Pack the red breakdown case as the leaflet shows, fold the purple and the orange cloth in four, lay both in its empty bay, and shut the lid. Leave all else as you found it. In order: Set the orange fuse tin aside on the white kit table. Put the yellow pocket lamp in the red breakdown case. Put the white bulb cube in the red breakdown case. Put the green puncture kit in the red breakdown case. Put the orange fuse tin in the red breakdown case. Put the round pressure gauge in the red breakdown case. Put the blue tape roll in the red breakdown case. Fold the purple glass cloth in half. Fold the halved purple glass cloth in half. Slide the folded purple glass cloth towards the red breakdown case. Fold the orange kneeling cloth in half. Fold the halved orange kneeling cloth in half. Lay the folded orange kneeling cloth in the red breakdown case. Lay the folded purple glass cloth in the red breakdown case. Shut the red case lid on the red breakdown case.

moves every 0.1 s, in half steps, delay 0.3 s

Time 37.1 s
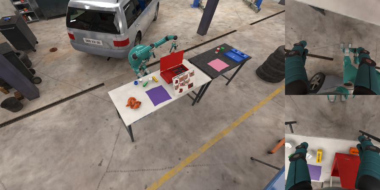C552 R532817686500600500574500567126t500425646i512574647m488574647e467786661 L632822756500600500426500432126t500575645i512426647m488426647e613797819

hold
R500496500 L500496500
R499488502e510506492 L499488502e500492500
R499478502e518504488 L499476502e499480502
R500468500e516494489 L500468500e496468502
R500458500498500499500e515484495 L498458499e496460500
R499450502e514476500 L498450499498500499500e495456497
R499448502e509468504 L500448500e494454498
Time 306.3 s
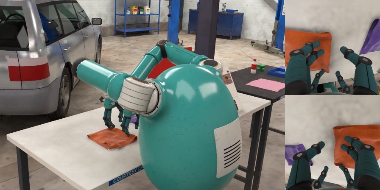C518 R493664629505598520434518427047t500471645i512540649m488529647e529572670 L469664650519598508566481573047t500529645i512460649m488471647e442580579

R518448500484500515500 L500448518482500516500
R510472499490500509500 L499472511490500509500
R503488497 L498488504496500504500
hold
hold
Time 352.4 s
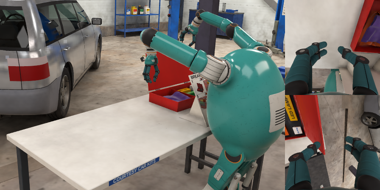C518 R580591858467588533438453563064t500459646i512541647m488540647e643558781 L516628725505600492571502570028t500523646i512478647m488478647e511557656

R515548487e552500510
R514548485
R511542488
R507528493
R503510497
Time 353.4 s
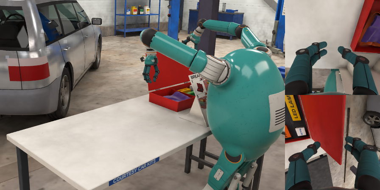C518 R584606854467588534439453563064t500459646i512541647m488540647e660560785 L516628725505600492571502570028t500523646i512478647m488478647e511557656

hold
R500498497t500508500i500493500m500492500
R503498494t500512500i500488500m500488500
R509498492t500512500i500488500m500488500
R514498485i500488500m500489500
R519496480499502499500t500508498i500494499m500494499
R525496474t500504500m500497500
R533500465499500499500t500507498i500494498m500495498
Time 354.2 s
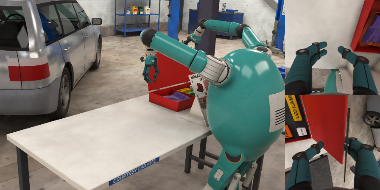C518 R585606853467588534438453563043t500470646i512530647m488530647e661559785 L516628725505600492571502570028t500523646i512478647m488478647e511557656

R542502457t500514496i500488497m500489497
R545504451497500500500t500517494i500485496m500485496
R544508453496500498500t500496501i500501501m500501501e557488486
R542512454t500489504i500507503
R542516454497500497500i500509503
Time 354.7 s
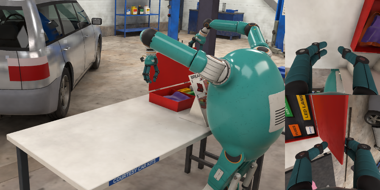C518 R594605844468589534439454564021t500482643i512520645m488521645e674557784 L516628725505600492571502570028t500523646i512478647m488478647e511557656

R542520454496500496500i500504501
R541524455
R540528458494500497500
R539532460494500497500
R536534462496500496500
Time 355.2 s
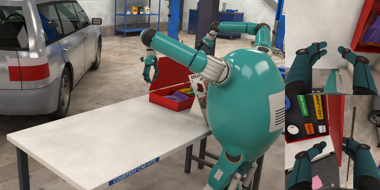C518 R606609831470590532437457565032t500475646i512524647m488524646e689556780 L516628725505600492571502570028t500523646i512478647m488478647e511557656

R533534465496500496500
R521522478
hold
hold
Rt500501499
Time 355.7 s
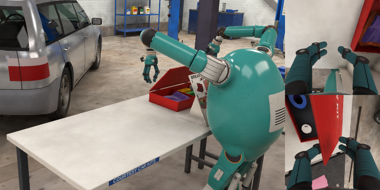C518 R616618821473592529436461566032t500474646i512524647m488524646e700558777 L516628725505600492571502570028t500523646i512478647m488478647e511557656

R500502497t500497499i500504500m500504500
R505518493497500497500t500487499i500512500m500513500
R509536492495500494500t500476499i500520500m500521500
R511544488t500467498i500526500m500526500
R512544486496500498500t500469497m500520500
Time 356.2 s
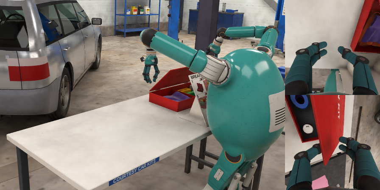C518 R616619821473592528436461566035t500473645i512526647m488525646e701559777 L516628725505600492571502570028t500523646i512478647m488478647e511557656

R514542485496500498500t500477497
R514540485i500505499
R515540484499500499500t500496499
R516540482497500497500t500502501
R515540484t500506502e504502496
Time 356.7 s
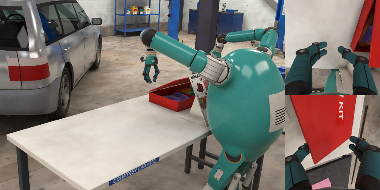C518 R620630817476594525435466568103t500433642i512552647m488553647e702561777 L516628725505600492571502570028t500523646i512478647m488478647e511557656

R514540485t500509502
R511538488t500510502
R510540491t500511502
R507538493t500510502
R506536495t500510502
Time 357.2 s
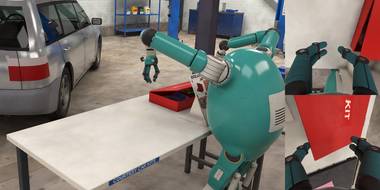C518 R624641813477595524435467568101t500435643i512554646m488553647e704562776 L516628725505600492571502570028t500523646i512478647m488478647e511556656

R504534496t500509501
R503530497t500509501
R503522497t500508501
R503514494t500508501
R506510495
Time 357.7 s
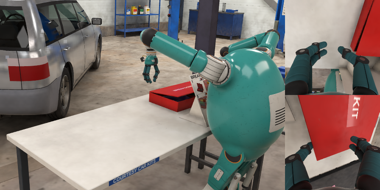C518 R626651811478595523435468568093t500443645i512554646m488553647e704565777 L516628725505600492571502570028t500523646i512478647m488478647e511557656

R506506495
R506506495t500503500
R506508495
R509508489t500500501
R512504486t500499500
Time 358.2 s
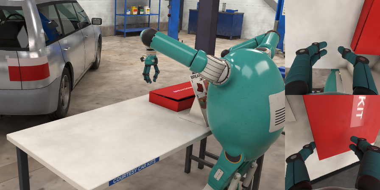C518 R627655809477595523435467568087t500449646i512554646m488553647e705566777 L516628725505600492571502570028t500523646i512478647m488478647e511557656

R509502489t500497500
Rt500496499
hold
hold
R503478497t500495500i500504500m500505500
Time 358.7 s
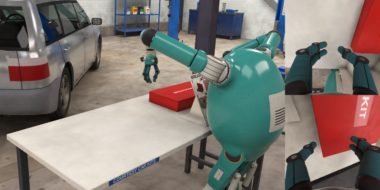C518 R630656807477595523435467568088t500448646i512554646m488553647e707566776 L516628725505600492571502570028t500523646i512478647m488478647e511557656

R506454495
R509440498i500504500m500504500
R508434500
R509422510
R512410516
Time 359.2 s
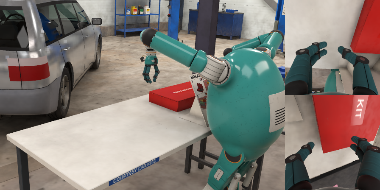C518 R630650806477595524435467568098t500442646i512557647m488557647e709565774 L516628725505600492571502570028t500523646i512478647m488478647e511557656

R515404519
R513408521
R510422518
R508442512
R504468507
